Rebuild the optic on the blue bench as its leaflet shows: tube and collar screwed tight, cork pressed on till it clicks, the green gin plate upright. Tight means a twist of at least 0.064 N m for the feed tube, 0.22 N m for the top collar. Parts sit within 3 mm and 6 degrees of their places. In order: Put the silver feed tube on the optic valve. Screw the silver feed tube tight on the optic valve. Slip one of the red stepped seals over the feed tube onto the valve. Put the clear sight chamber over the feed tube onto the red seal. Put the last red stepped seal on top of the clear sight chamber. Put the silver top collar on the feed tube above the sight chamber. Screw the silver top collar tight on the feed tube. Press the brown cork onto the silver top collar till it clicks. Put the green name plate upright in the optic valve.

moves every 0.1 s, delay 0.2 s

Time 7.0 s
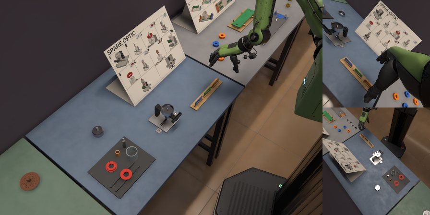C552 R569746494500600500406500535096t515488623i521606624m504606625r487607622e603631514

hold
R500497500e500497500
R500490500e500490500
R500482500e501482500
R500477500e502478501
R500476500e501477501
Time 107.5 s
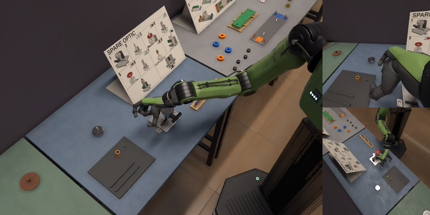C552 R479752423461579453424500565036t515512612i515583614m506543574r490540566e584733457

R491502493
hold
R500500501500500500500
hold
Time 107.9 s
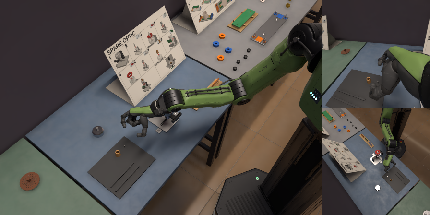C552 R470754414463579451420500560036t515512612i515583614m506543574r490540566e577732447

B501500499
B508500493
B522500481
B538499467
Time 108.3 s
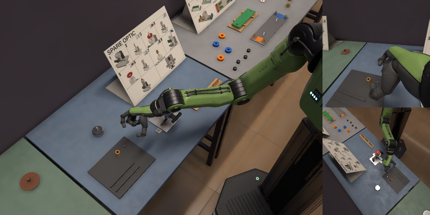C552 R470754414463579451420500560036t515512612i515583614m506543574r490540566e576732447

R496503500 B550498457
B556498452
B557497451
B553498453
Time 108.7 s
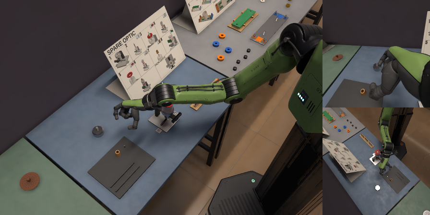C552 R459753425459579455426500567036t515512612i515583614m506543574r490540566e567732449

B544498462
B531499475
R502499500 B515500487
R503498499
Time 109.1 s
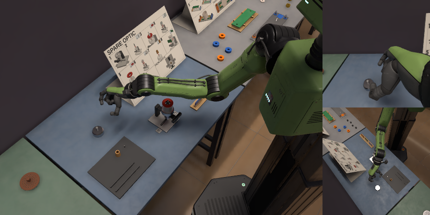C552 R442754443453579460435500576036t515512612i515583614m506543574r490540566e553732452

hold
hold
hold
R497502500
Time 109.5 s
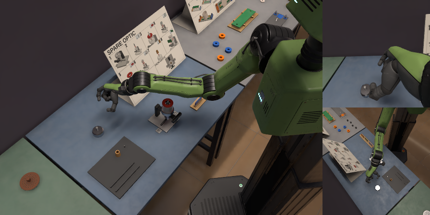C552 R440754446452579461437500577036t515512612i515583614m506543574r490540566e551732453

hold
hold
hold
hold
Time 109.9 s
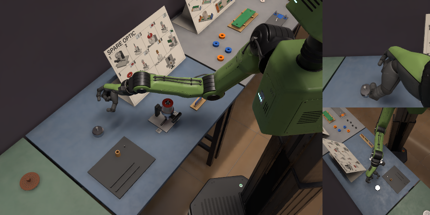C552 R439754446453579461437500577036t515512612i515583614m506543574r490540566e551732453

hold
R500512500500499500500
R501525499500498500500
R500537497500497500500
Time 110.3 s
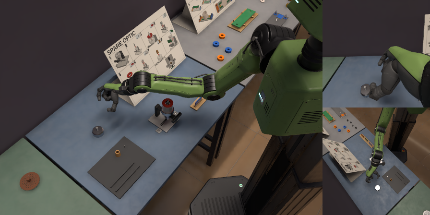C552 R439754446453579461437500577036t515512612i515583614m506543574r490540566e551732453

R497542495500497500500
R494536493500497500500
R493524493500497500500
R495511495
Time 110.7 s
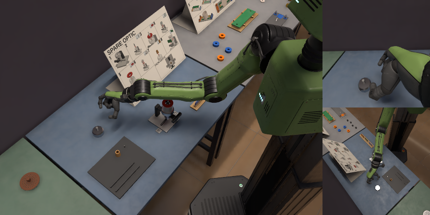C552 R439768445454579459434500575036t515512612i515583614m506543574r490540566e552733450

hold
hold
hold
hold
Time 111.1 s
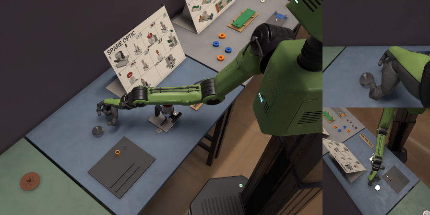C552 R437775443455579458432500573036t515512612i515583614m506543574r490540566e550733448

R500500500
hold
hold
R500499500
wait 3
Rt500499501i500501501
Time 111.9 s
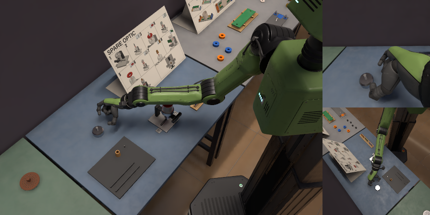C552 R437774443455579458432500573036t515512612i515583614m506543574r490540566e550733448

Rt501495506i499506507
R500500500t502488510i499514510
Rt500482510i500519508
Rt498483505i501515503
Rt501489500
Rt500495499
